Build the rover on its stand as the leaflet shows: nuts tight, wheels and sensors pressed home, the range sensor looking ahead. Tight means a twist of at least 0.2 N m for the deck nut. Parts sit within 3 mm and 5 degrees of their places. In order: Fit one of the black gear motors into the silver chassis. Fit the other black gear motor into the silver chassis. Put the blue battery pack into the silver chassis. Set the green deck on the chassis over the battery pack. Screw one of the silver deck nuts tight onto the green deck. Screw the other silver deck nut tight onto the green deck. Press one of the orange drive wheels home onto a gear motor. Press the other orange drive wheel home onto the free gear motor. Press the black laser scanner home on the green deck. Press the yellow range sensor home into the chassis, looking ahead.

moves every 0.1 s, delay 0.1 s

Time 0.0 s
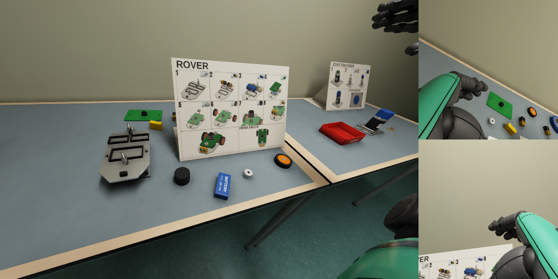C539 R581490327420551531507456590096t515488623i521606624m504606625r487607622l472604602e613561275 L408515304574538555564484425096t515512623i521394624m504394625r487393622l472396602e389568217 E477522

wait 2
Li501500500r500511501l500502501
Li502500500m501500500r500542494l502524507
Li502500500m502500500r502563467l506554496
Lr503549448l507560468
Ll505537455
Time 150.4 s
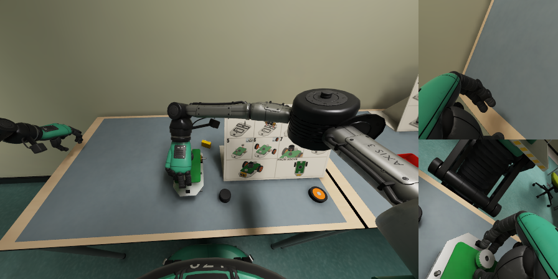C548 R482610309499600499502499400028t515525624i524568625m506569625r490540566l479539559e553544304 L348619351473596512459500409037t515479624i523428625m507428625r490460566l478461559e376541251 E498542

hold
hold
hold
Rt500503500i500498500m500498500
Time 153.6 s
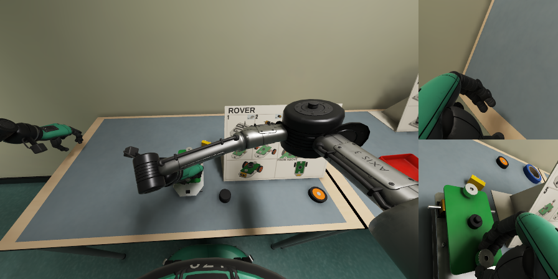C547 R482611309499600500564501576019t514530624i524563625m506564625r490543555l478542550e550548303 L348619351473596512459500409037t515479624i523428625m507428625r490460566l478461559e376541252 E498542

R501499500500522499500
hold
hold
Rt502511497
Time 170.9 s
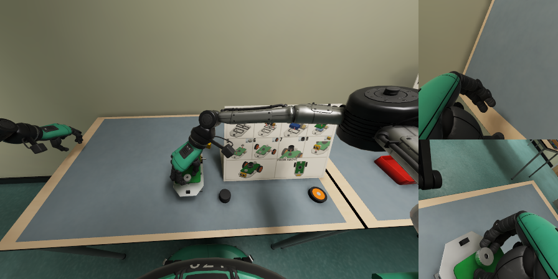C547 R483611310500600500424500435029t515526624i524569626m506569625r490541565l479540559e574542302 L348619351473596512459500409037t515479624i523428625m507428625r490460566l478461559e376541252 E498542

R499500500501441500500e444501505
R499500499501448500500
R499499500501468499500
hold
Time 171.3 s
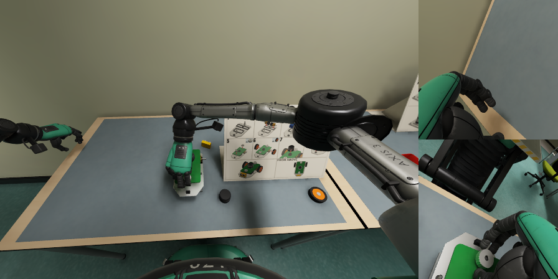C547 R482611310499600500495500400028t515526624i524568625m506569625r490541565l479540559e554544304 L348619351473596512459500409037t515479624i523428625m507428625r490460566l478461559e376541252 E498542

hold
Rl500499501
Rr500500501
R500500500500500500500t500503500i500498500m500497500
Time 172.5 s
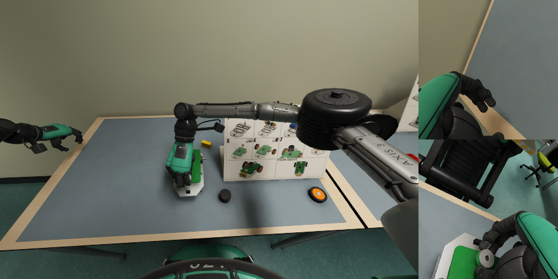C547 R483611310500600500470500405021t515530624i524565625m506567626r490541566l479539560e560543304 L348619351473596512459500409037t515479624i523428625m507428625r490460566l478461559e376541252 E498542

R502499500500559500500t501510497r500500497l501500497e550485490
R501499500500556501500r500500497l501500497e539475491
R501499501500545501500r500500497e522468494
R501499501500535501500r500500497l500500498
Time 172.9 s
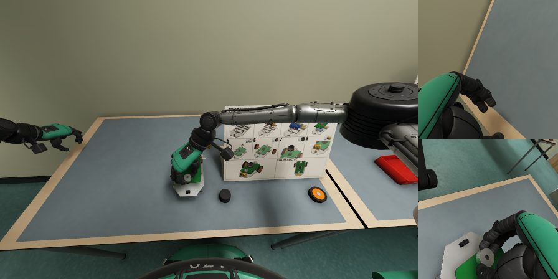C547 R483611309501600500410501457018t515532623i524565625m506567625r490540562l479539556e578537301 L348619351473596512459500409037t515479624i523428625m507428625r490460566l478461559e376541252 E498542

R501499501501531500500i499494499r500500497l500500498
R502499501501530500500
R502499500500528500500r500501498l500501498e496477498
R501500500500526500500
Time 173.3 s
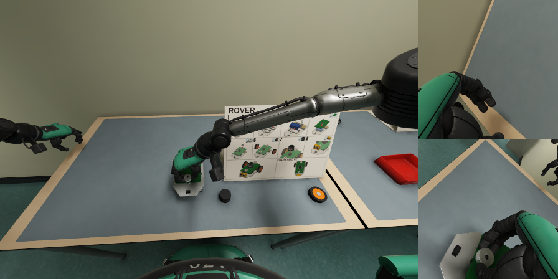C547 R483611309501600500400501502019t515533623i524566625m507567625r491540559l479539553e579523300 L348619351473596512459500409037t515479624i523428625m507428625r490460566l478461559e376541252 E498542

R501500500500526500500
R501499501500527500500r499501499l500501499
R501500500500536499500
R501500501501548499500
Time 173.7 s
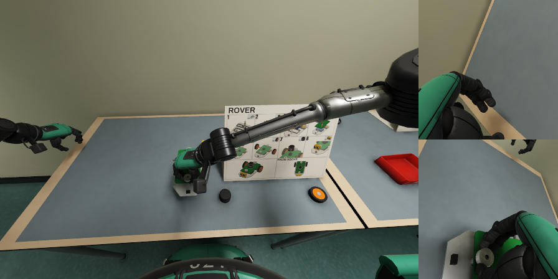C548 R483611309500600499408500538018t515533623i524565625m507567625r490541557l479540552e581526299 L348619351473596512459500409037t515479624i523428625m507428625r490460566l478461559e376541251 E498542

R501500501501557500500i498493498r500501499l500501500e477530508
R500499501501559500500
R500499501501559499500e452523510
R500499501500559499500
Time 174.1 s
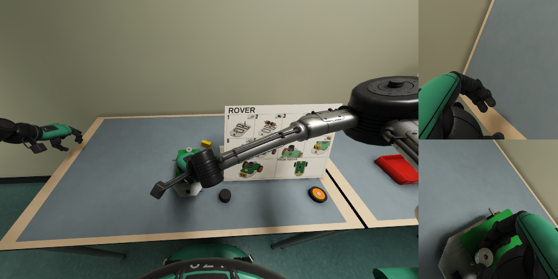C547 R483611309499600499458501591018t516532624i524565625m506565625r490542556l478542551e574538302 L348619351473596512459500409037t515479624i523428625m507428625r490460566l478461559e376541252 E498542

R500499501500559499500e449525502
R501499500500559498500t499512497m500496499r500501499e450517499
R501499500500559498500e451499498
R501499500500558499500e458496497
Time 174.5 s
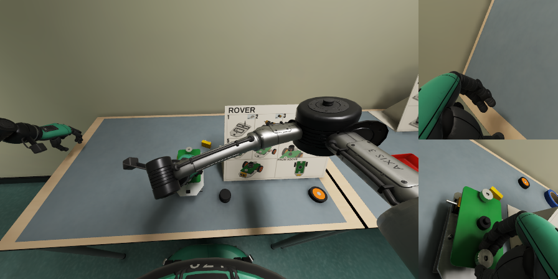C548 R482611309499600499539501592019t516530624i524564625m506564625r490543556l478542551e554548303 L348619351473596512459500409037t515479624i523428625m507428625r490460566l478461559e376541251 E498542

R501499500500542499500
R502499500500520499500
R502499499
hold
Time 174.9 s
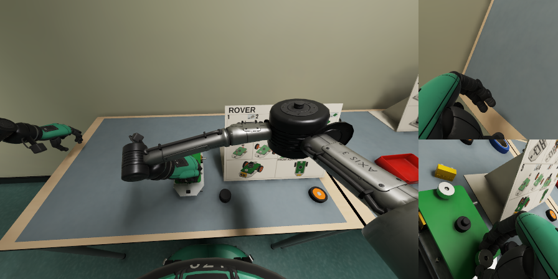C548 R482611309500600500584500554019t515531624i524564625m507565625r490543556l478542551e542548302 L348619351473596512459500409037t515479624i523428625m507428625r490460566l478461559e376541251 E498542

Rt501511497i500496499
Rt500505499i500498500m500498500
R501499500500498500500t500499500i499500500m500501500
R501499500500497500500i499501500
R501500500500496500500t500499500i500502500m500502500
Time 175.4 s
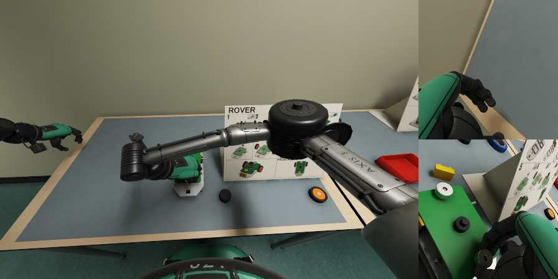C548 R482611309500600500584500554020t515530624i524564625m507565626r490543556l478542551e542548302 L348619351473596512459500409037t515479624i523428625m507428625r490460566l478461559e376541251 E498542

R501500500500483501500t500498500i500502500m500503500e511498502
R501500500500464501500i500502500
R501500499500450500500
R501500499501444500500t500499500r500500501
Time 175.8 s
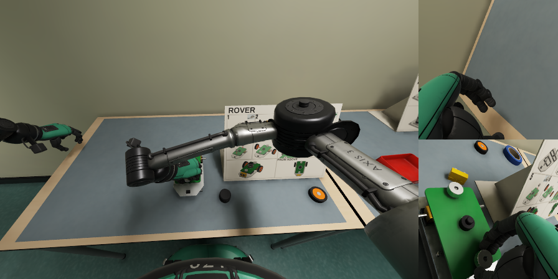C548 R482611309500600500568500573025t515527624i524567625m507568625r490543556l478542551e546546303 L348619351473596512459500409037t515479624i523428625m507428625r490460566l478461559e376541251 E498542

R502499500500443501500t500499500r500499502l500499501e543472503
R502499500500443501500r500498506l500500503
R501499500500443501500t500499500r500499504l500499504e548475495
R501500499500443501500i500501500r500497504
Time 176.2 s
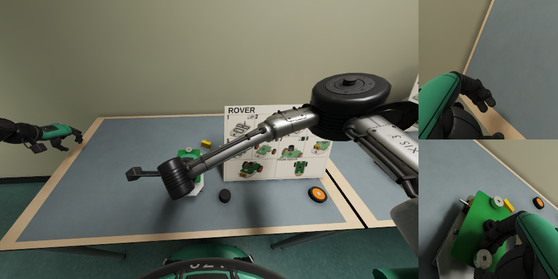C547 R482611309500600500494500600027t515526624i524567625m507568625r490542558l478541552e562536304 L348619351473596512459500409037t515479624i523428625m507428625r490460566l478461559e376541252 E498542

R502499500500443501500r500498504l501498504e542477489
R502500500500443501500
R501499501500454501500l501499503
R500498501499470501500r500501501
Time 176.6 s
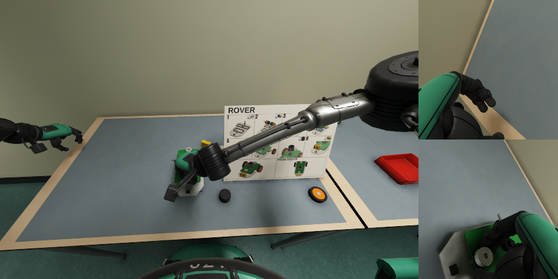C548 R483611309501600500423501564028t515526624i524569626m507569625r490539564l479539557e578527301 L348619351473596512459500409037t515479624i523428625m507428625r490460566l478461559e376541252 E498542

R500498501499480501500i500498500r500501501e494477498
R500499501499483501500
R500500500499483500500
R501499500500483500500
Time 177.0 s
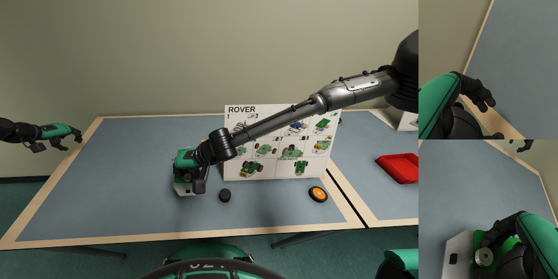C548 R483610309500600500406500533028t515526624i524569626m507569625r490540565l479539559e577517299 L348618351473596512459500409037t515479624i523428625m507428625r490460566l478461559e376541251 E498542

R501500501500483500500e481475497
R500500502500484500500i500499499
R499499501500484501500
R501500499500483501500
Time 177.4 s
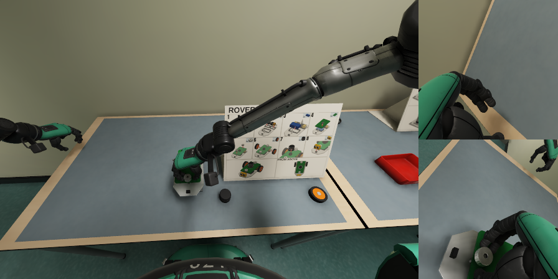C547 R483611310501600500400501510028t515526624i524568626m507569626r490540565l479539559e571510299 L348619351473596512459500409037t515479624i523428625m507428625r490460566l478461559e376541251 E498542

R502499500500483500500
R500499500500483500500e514536501
R499500500500484500500i500499500e511535500
R500500500500486500500
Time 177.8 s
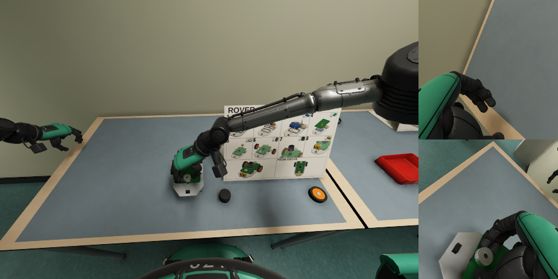C548 R483611309500600500401500486028t515526624i524569625m507569626r490540565l479539559e579526300 L348619351473596512459500409037t515479624i523428625m507428625r490460566l478461559e376541251 E498542

R501500500500491500500
hold
hold
R499500499500501500500t500501500i500501500r500500501l500500501
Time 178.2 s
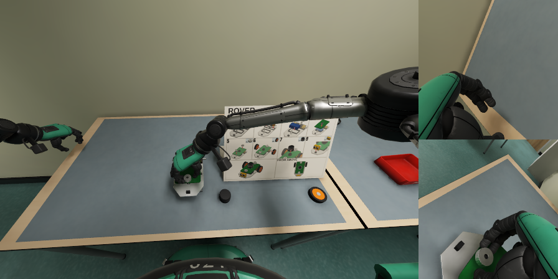C547 R483611309500600500404500472028t515526624i524568625m507569626r490540565l479539559e580533300 L348619351473596512459500409037t515479624i523428625m507428625r490460566l478461559e376541252 E498542

R499500499500502500500t500505500
R499500499
R500499500500503500500t500505500
R500500499500510500500t500502499i500499500m500498499
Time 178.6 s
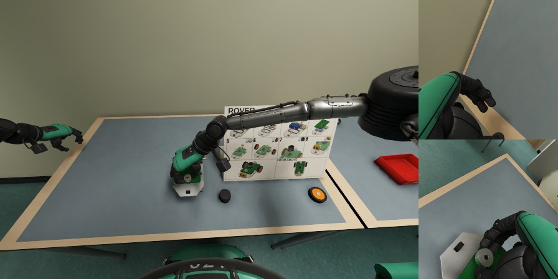C547 R483611309500600500403500474025t515529624i524569625m507569626r490540566l479539560e580532300 L348619351473596512459500409037t515479624i523428625m507428625r490460566l478461559e376541252 E498542

R500500500500518500500t501506498i499496499m500495498r500500498l500500498e498475499
R500500500500522500500t501511496i499493499m499493498r500500497l501500497
R500499500501523500500t501513496i499493499m499493498
R500499499500523500500r500500497l501500497e490473499
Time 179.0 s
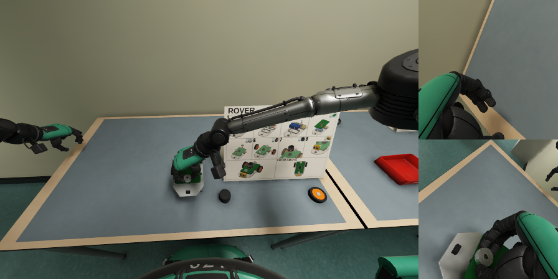C547 R482611309500600500400500495020t515532623i524567625m506566624r490540565l479539558e579524300 L348619351473596512459500409037t515479624i523428625m507428625r490460566l478461559e376541252 E498542

R500499498499523500500t501513496r500500497e504501499 Le500501499
R499500499499525500500t502513496i499494498m500494498r500500497l500500498e517528500
R499499500500526500500m500493498r500500497l500500498e518540500
R500499500501527500500
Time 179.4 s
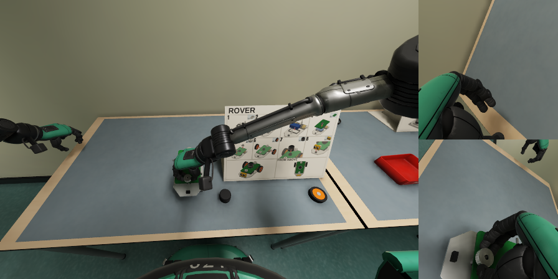C547 R483611309500600499404500528018t514532623i523566625m506565624r490540561l479539555e579522299 L348619351473596512459500409037t515479624i523428625m507428625r490460566l478461559e376541251 E498542

R500499500501536499500m500494498r500501497l500501498
R499499500500548499500
R498499500500556500500
R498499501500558500500r499501499l500501499e460526509
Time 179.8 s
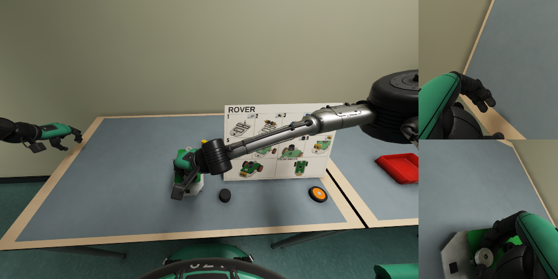C548 R482611309501600499430501571018t515532623i524566625m506565625r491541558l479540553e580535300 L348618351473596512459500409037t515479624i523428625m507428625r490460566l478461559e376541251 E498542

R499499501501558500500
R499499501501557499500e449523504
R499500501500558499500t502514496r500501499l500501499e449524501
R500499501499558498500e450509500
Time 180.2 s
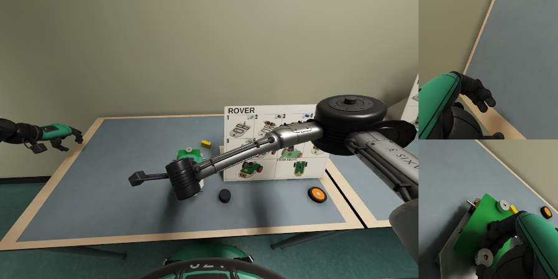C547 R482611309499600500503500600018t514532624i523565625m506565624r490542557l478541552e563547303 L348619351473596512459500409037t515479624i523428625m507428625r490460566l478461559e376541252 E498542

R500499501499558498500e452493499
R500499502500556498500e459491497
R501499501500539499500t506515495i499496499r500501499e474496497
R501499500499518499500
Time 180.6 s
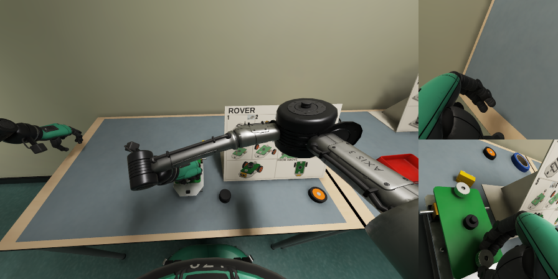C547 R482611309499600501574500567019t510531624i523564624m506565625r490542556l478542551e544548302 L348619351473596512459500409037t515479624i523428625m507428625r490460566l478461559e376541252 E498543

Rt510515496
R501499501
Rt509512497m500496499
R501499502t503505499i500498500m500498500
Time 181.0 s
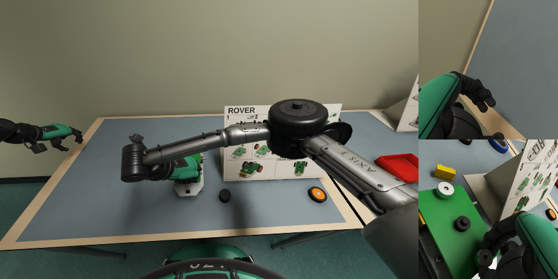C547 R482611309500600500584500555018t511532623i523565624m506564624r490543556l478542551e541548302 L348619351473596512459500409037t515479624i523428625m507428625r490460566l478461559e376541252 E498542

R500499503500499500500t499500500i500501500m500501500
Rt500499500
R500500501499497500500t501499500i500502500m500502500
R500500500499482500500m500502500
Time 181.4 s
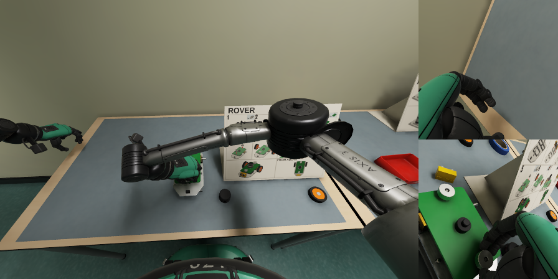C547 R482611310500600501583500556022t508529624i523566625m506566625r490543556l478542551e542548302 L348619351473596512459500409037t515479624i523428625m507428625r490460566l478461559e376541252 E498542

R500500500499462500500i500499500
R501500499500449500500e528473507
R502500498500447500500t501501499m500499500
R502500498500462500500m500499500
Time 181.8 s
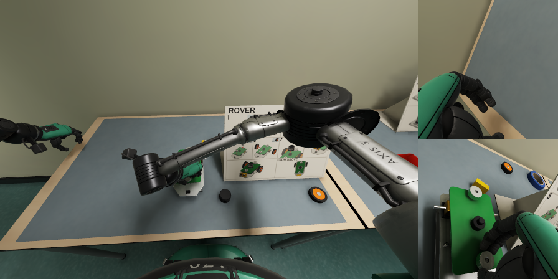C547 R481611310500600500542500591023t510528624i524565625m506567625r490543556l478542551e548541304 L348619351473596512459500409037t515479624i523428625m507428625r490460566l478461559e376541252 E498542

R501499499500483500500
hold
hold
R499500500t504498501i500501501r500498507l501498506
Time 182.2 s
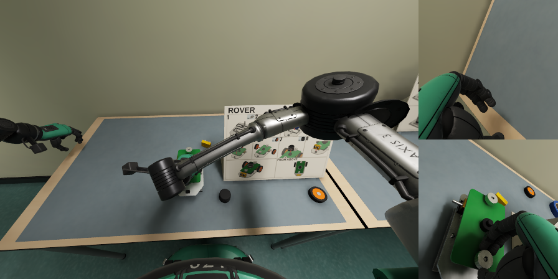C548 R482611309500600500519500598023t510528623i524565625m506566625r490543556l478542551e555537304 L348619351473596512459500409037t515479624i523428625m507428625r490460566l478461559e376541251 E498542

R499500500500501500500i500498501m500496501r500497511l501497509
R499500500500502500500t504498501i500497500r500498509
Ri500495500m500495500
R500500500500502500500t501507499i500497499m500496498
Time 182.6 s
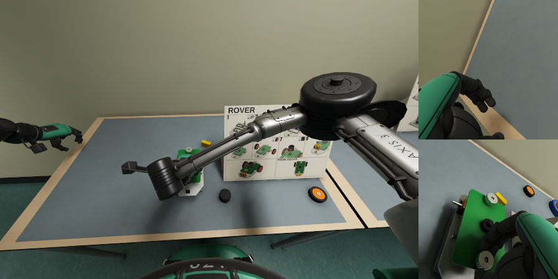C548 R481611309500600500521500598023t515526624i524563625m506564626r490540566l479539559e554537304 L348619351473596512459500409037t515479624i523428625m507428625r490460566l478461559e376541251 E498542

Rt502522494i499491497m500490495r500500498l500500498
R500500499500502500500t504534486i498485494m500484492r500500497
R500500499500503500500t503533486i497485494m499483492r500500497l501500497
R501499500500507500500t502523491i498490496m499487494r500500497l501501497
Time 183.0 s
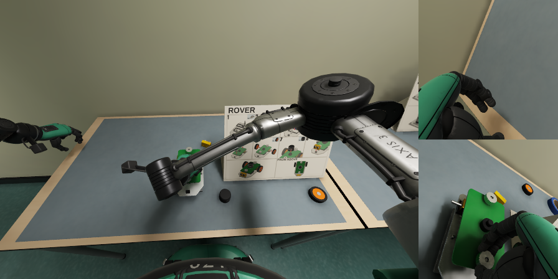C547 R481611309500600500524500597016t516531624i524560625m507564625r490540564l479539558e554538304 L348619351473596512459500409037t515479624i523428625m507428625r490460566l478461559e376541251 E498542

R501499500499513500500m499486494r500500497e491503499
R502500500500518500500t503527489i498488496m500485493r500500497l500500498
R502499500500521500500t504530487i497487495m500483492r500500497l500500498
R502499499500523499500t505533485i497486495m500481491l500500498
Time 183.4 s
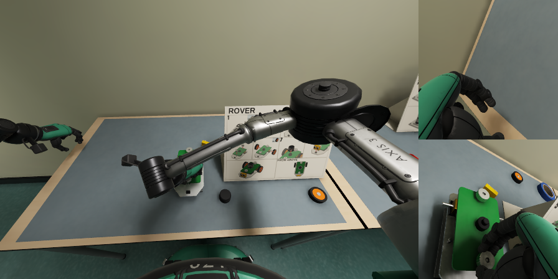C547 R481611310500600500542500591016t514530624i524559624m506564625r490540560l479540555e551539304 L348619351473596512459500409037t515479624i523428625m507428625r490460566l478461559e376541252 E498542

R503500499500523499500m499481491r500501497l500501498
R503500498500523500500t507532486i498487495l500501498
R503499498499523500500t508530487i498488495m497481491
R503499498499523500500t508529488i498490496m498482492r499501499l500501499
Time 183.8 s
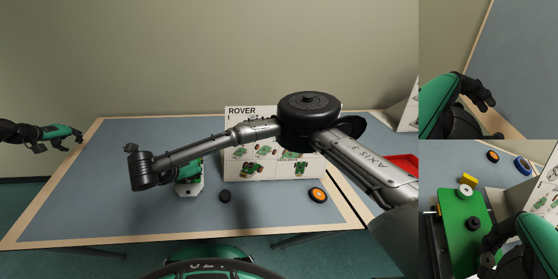C547 R482611310500600501568500573016t512531623i524559624m507564625r490541557l479541552e546545303 L348620351473596512459500409037t515479624i523428625m507428625r490460566l478461559e376541251 E498542

R503499498500522500500t508528489m499483492e490508497
R503499498500514499500t508527489m501484493r500501499l500501499
R503499498500506499500t509526490r500502499
Rm500485493
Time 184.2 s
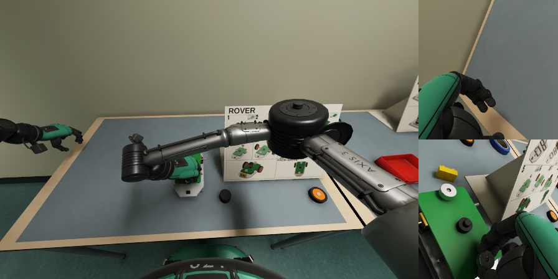C548 R482611309500600500583500555016t511531623i525559624m506564625r490542556l478542551e542548302 L348619351473596512459500409037t515479624i523428625m507428625r490460566l478461559e376541251 E498542

Rt510526490
Rt507520493i497492497m500489495
R501500500499500500500t502507498i499497499m501496499
R500500501499499500500t500499500i501500500m501501500
Rt500499500i500501500m500501500
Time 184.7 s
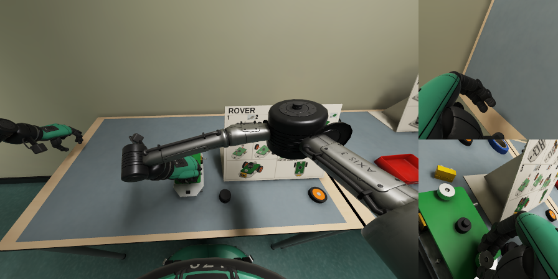C547 R482611310500600500584500555017t512530624i525560625m506564625r490543556l478542551e542548302 L348619351473596512459500409037t515479624i523428625m507428625r490460566l478461559e376541251 E498542

R500499501500499500500t500499500i500502500m500502500
R500500500500498500500t501499500i500502500m500502500
R500500500500496500500t501497500i500504500m500504500
R500500500500485500500i500503500
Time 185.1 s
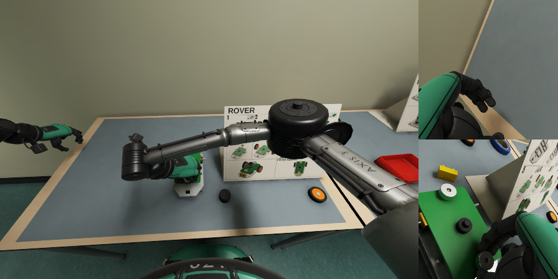C547 R482611310500600500582500557022t511527624i525562625m506566625r490543556l478542551e542548302 L348619351473596512459500409037t515479624i523428625m507428625r490460566l478461559e376541252 E498542

R500499499500473500500t501498500i499503500m500501500r500498503l500499501
R500499499501464501500t502500500i499503500r500499504l501498505
R500500499501463501500r500498507l500499504
R500499499500476500500t502500501r500500504l501498504
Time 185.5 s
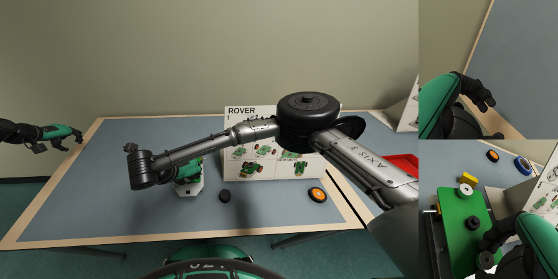C547 R481611310500600500559500580028t513525624i525566625m506569625r490542558l478541553e547544303 L348619351473596512459500409037t515479624i523428625m507428625r490460566l478461559e376541252 E498542

R500499499500491500500r500500503l501498503
Ri499501501r500500502l501499503
Rr500500502
Rt500504500i500498500m500497500r500499503l500501502
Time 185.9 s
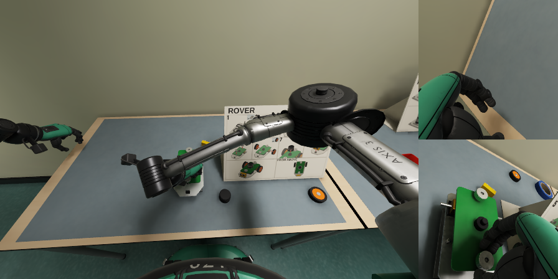C547 R481611310500600500541500591029t515525625i524568625m506568625r490541563l479538557e550541304 L348619351473596512459500409037t515479624i523428625m507428625r490460566l478461559e376541252 E498542

Rt500506500i500494500m500495500
R500500500500501500500t500506500m500495500l500500501
R500500500500502500500t500501500i500495500m500497500
R500500500500502500500t501508498i500497499m500496499
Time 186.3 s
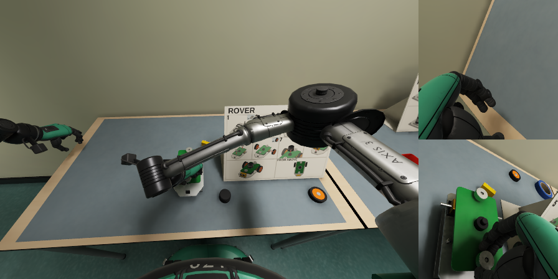C547 R481611310500600500541500591021t515528625i524564626m506565626r490540566l479539559e550542304 L348619351473596512459500409037t515479624i523428625m507428625r490460566l478461559e376541252 E498542

R500500500500502500500t502523492i499491496m499490495r500500497l500500498
R500500500500502500500t504535485i497485494m499484492l501500497
R500500500500502500500t503528489i498489496m499486494r500500497
R500499500500502500500t503526490r500500497l501501497
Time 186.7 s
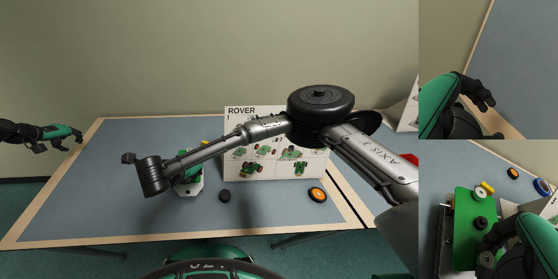C547 R481611309500600500544500590017t515531624i524561625m506564625r490540564l479539558e550542304 L348619351473596512459500409037t515479624i523428625m507428625r490460566l478461559e376541252 E498542

R501499500500506500500r500500497
R501499500500511500500r500500497l500500498e492503499
R502499500500516500500t502525490r500500497l500500498
R502499500500519500500t502527489i498489496m500485493l500500498
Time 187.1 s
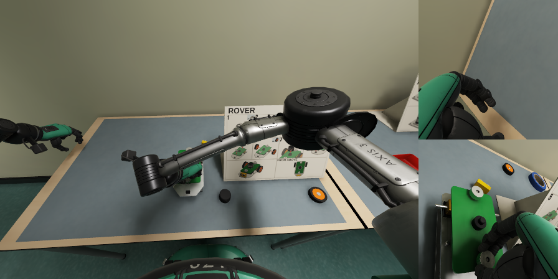C547 R481611310500600500551500586016t515531624i524560624m505564625r490540561l479540555e548543304 L348619351473596512459500409037t515479624i523428625m507428625r490460566l478461559e376541252 E498542

R503500499499520500500t503530487i498489496m500483492r500501497l500501498e489505498
R503499498500521500500t504533485i498488495m500482491e490509497
R503499498500521499500t506532486i498489496l500501499
R504499498500519499500t507531487r499501499l500501499e492508497
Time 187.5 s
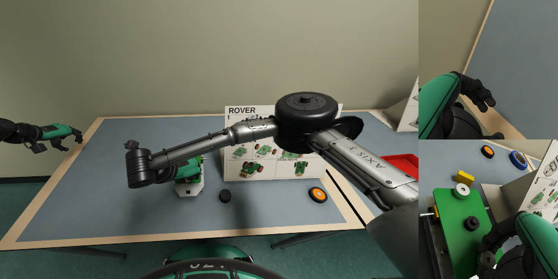C548 R481611310499600500573500569015t512532624i524559624m507565625r490541557l479540552e544546302 L348619351473596512459500409037t515479624i523428625m507428625r490460566l478461559e376541251 E498542

R504499498500512500500t508529488i497491497m497481492e495501499
R504499497500506500500t509528488i497493497m496482492r500501499
Rt511527490i498494498r500502499
Rt511525490i498495498m498483493
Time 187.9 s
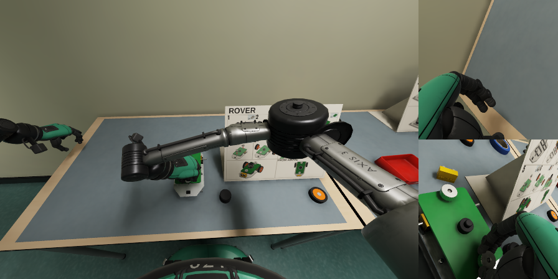C548 R481611310499600501584500555015t510532624i524558624m508566626r490542556l478541551e542548302 L348619351473596512459500409037t515479624i523428625m507428625r490460566l478461559e376541251 E498542

Rt508519494i499496498m500487495r500501500
R502500499499500500500t501507498i499498499m501496498r500499500
R501500500499499500500t498500500i499499500m500501500
Rt499499500i499501500m500501500r500499500
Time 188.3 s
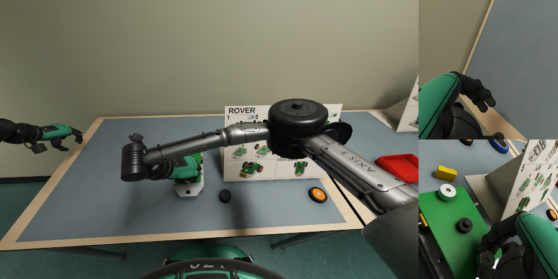C548 R481611310500600500584500555017t512531624i525559624m507566626r490543556l478541551e542548302 L348619351473596512459500409037t515479624i523428625m507428625r490460566l478461559e376541251 E498542

R502500499500499499500t500499500i500502500m500502500
R502500499500498499500t500499500i500502500m500502500
R501499499500495500500t501495499i500504500m500504500r500500502l500499501e504504500
R500499499500479501500t503496500i499506501m500501500l501498503e512500502
